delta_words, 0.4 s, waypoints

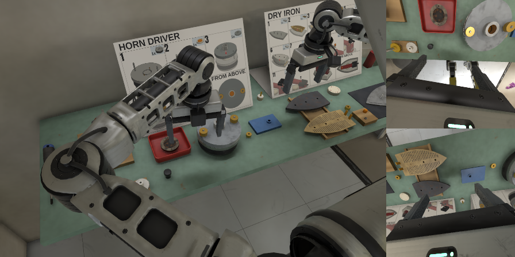R 329 520 656, 0 100 0, -90 0 -43, 110. L 2 516 451, 0 100 1, 98 0 17, 110. Base. Camera 677, 0 74 67, 100 1 0

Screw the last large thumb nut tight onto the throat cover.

R right 0 tipaway 0 L left 15 up 2 near 17 tipaway 0 B500500500
